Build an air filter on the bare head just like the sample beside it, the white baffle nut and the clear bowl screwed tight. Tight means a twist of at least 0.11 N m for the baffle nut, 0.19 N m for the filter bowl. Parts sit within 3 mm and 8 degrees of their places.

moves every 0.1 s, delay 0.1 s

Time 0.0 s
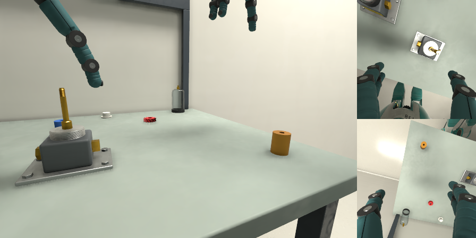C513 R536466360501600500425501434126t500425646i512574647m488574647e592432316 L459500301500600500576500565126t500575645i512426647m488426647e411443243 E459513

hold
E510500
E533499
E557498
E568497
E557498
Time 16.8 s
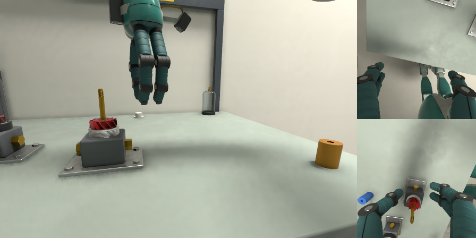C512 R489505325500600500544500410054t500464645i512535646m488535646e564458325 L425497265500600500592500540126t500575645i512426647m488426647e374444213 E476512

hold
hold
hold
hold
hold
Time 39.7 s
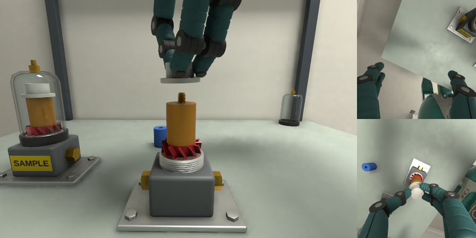C512 R504496294500600500544500410017t500482645i512514646m488517647e572446322 L425497265500600500592500540126t500575645i512426647m488426647e374444210 E476512

R501505501
R501505501499500500500
R500505500
R500505500
R500505500
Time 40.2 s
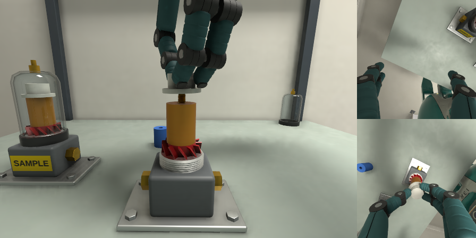C512 R504499294499600495544496410017t500482645i512514646m488517647e574448322 L425497265500600500592500540126t500575645i512426647m488426647e374444210 E476512

R500505500
R500505500
Rt500516493i500489495m500484494
R500500500t500519492i500487495m500482493
hold
Ri500487495
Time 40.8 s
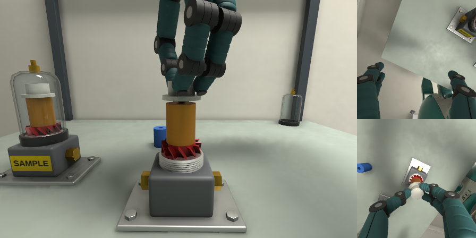C512 R504500294499600495544496410016t500482645i512514646m488517646e574449323 L425497265500600500592500540126t500575645i512426647m488426647e374444210 E476512

hold
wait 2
R500500499500503500500t500515494i500490496m500485494
R500501499500506500500
R500501499501510500500t500517493i500489496
R500501499503513499500t500519492i500488495m500483493
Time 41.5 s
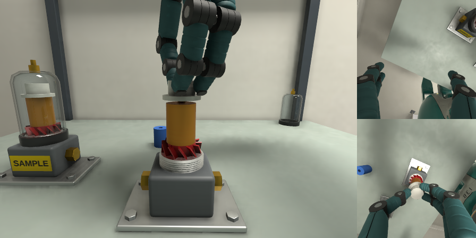C512 R504500294498600495539496408017t500482645i512514646m488517646e574449322 L425497265500600500592500540126t500575645i512426647m488426647e374444210 E476512

R500501499503516498500t500521490i500486494m500481492
R500501499503518498500t500522490i500485494m500480492
R500501499502520499500
R500501499501523500500
R500501500500531500500
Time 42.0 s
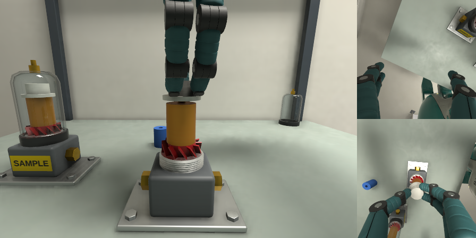C512 R504500294500600500507500400016t500482645i512513646m488517646e573446322 L425497265500600500592500540126t500575645i512426647m488426647e374444210 E476512

R500501500500539500500
R500501499500543500500e502491497
R500501500500543500500
R500501500500535500500
R500501500500525500500t500520491i500488495m500482493
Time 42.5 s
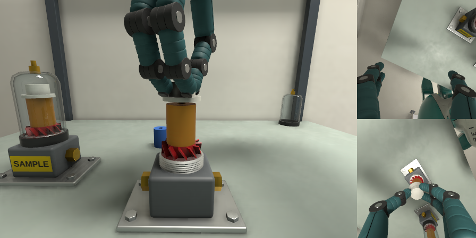C512 R504500294500600500441500420016t500482645i512513646m488517646e574443321 L425497265500600500592500540126t500575645i512426647m488426647e374444210 E476512

R500501500500514500500t500522490i500486494m500481492
hold
hold
Rt500517493i500489496m500485495
R500501501500499499500t500506498i500496499m500495499
R500501501500497499500t500499500i500501500m500501500
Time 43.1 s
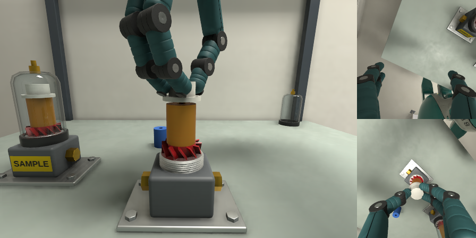C512 R504500294499600500428499431016t500482645i512514646m488517646e574442321 L425497265500600500592500540126t500575645i512426647m488426647e374444210 E476512

R500501501500494500500t500498500i500502500m500502500
R500501501500485500500t500497500i500503500m500503500
R500501501500473500500t500496500i500504500m500504500
R499501501501461500500t500494500i500509500m500506500e498505502
R499500500501452500500t500497500i500510500
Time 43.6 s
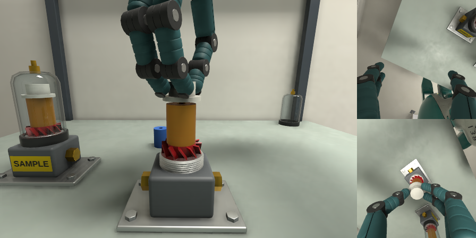C512 R504500294500600500445500417024t500478645i512517646m488520646e573444321 L425497265500600500592500540126t500575645i512426647m488426647e374444210 E476512

R499500500500448500500i500510501
R499500500500448500500i500503500
R499500500500448500500i500499500e497508503
R499500499501447500500i500498500
R499500499501447500500
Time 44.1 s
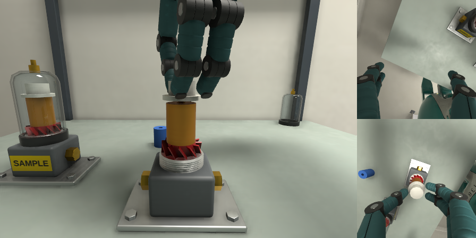C512 R504500294500600500542500409034t500474645i512526646m488525646e572448323 L425496265500600500592500540126t500575645i512426647m488426647e374444210 E476512

R500500499500448500500
R500500500500448500500e497508502
R499500500500448500500
R499500499501448500500
R500500499501448500500
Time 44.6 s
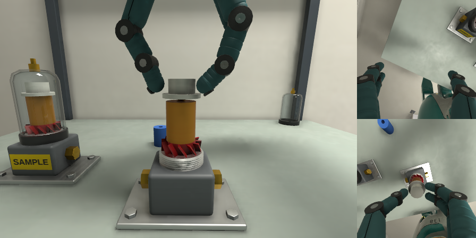C512 R503500294500600500599500483034t500474645i512525646m488525646e570452324 L425496265500600500592500540126t500575645i512426647m488426647e374444210 E476512

R500501499500447500500e498508502
R500500499500447500500
R501500499500448500500
R501501499500448500500
R500500500500448500500e500500500
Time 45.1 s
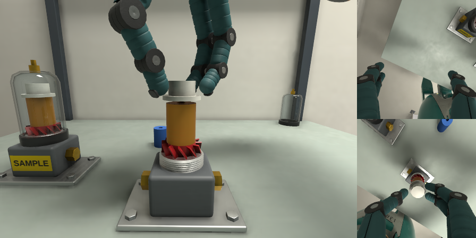C512 R504500293500600500570500572034t500474645i512525646m488525646e568458326 L425497265500600500592500540126t500575645i512426647m488426647e374444210 E476512

R500500500501448500500e501495499
R501500500501448500500
R501500499500447500500e501500500
R501500500500447500500e501497499
R501500501500449500500
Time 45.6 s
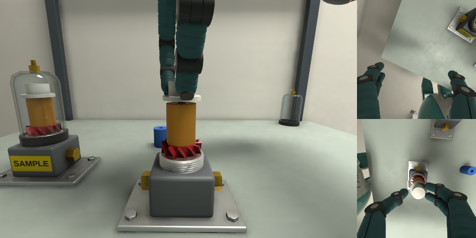C512 R504500293500600500480500598034t500474645i512525646m488525646e568459326 L425497265500600500592500540126t500575645i512426647m488426647e374444210 E476512

R501500500500457500500e499506501
R500500500500467500500e502494499
R500500500500481500500
hold
hold
